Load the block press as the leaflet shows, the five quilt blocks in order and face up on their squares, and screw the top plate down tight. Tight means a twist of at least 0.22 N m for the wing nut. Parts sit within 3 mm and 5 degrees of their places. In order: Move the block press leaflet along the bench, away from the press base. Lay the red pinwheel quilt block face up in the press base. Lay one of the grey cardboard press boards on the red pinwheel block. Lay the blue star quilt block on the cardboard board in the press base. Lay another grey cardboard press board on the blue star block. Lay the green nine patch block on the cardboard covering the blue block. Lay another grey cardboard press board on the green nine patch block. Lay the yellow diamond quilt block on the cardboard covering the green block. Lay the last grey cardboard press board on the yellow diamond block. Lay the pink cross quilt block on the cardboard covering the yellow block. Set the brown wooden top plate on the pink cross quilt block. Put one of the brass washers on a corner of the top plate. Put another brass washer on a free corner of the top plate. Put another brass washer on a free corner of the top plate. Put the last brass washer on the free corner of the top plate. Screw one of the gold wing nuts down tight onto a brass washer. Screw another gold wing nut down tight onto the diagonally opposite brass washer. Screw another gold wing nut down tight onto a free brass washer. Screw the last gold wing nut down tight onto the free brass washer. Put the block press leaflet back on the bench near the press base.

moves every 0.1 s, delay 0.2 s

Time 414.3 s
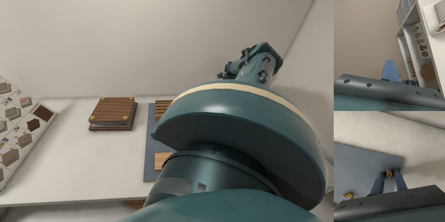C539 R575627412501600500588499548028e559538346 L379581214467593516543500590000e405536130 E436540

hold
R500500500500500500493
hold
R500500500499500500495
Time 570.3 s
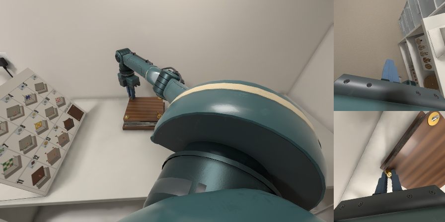C539 R451612410501600499569498428013e498560353 L379582214467593516543500590000e405536130 E436540

R501499500500511500528
hold
R500500500500500500500
hold
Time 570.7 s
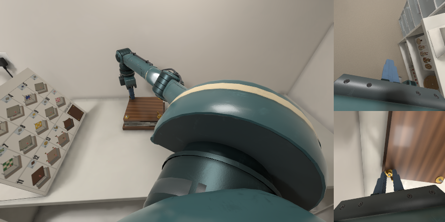C539 R451612410500600498538498407022e497561353 L379582214467593516543500590000e405536130 E436540

hold
hold
R500500500500496500500
R500500500500478500500
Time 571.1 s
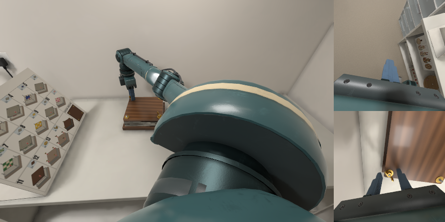C539 R451612410500600498538498407041e497560353 L379582214467593516543500590000e405536130 E436540

R500499500500459500500
R500499500500449500500
R500500500500447500500
R500501500500447500500
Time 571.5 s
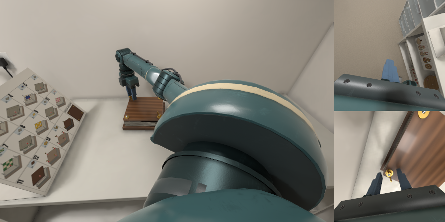C539 R451612410501600499572498430041e498560353 L379582214467593516543500590000e405536130 E436540

R500500500500448500500e503495502
R500500500500447500500
R500500500500447500500
R500501500500447500500
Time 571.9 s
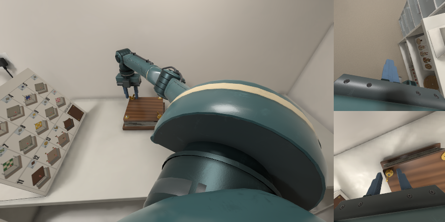C539 R451612411502600500600498501041e499560353 L378582214466593516543500590000e405536130 E436540

R500501500500447500500
R500500500500447500500
R500500500500448500500
R499500500500447500500
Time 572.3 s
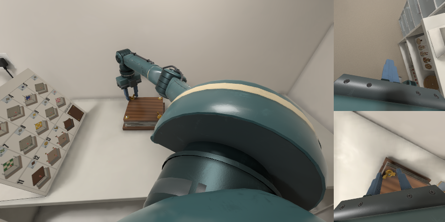C539 R450613412501600501570498572041e500559354 L379582214467593516543500590000e405536130 E436540

R499500500500447500500
R499500500500447500500
R500499500500451500500
R500499500500469500500
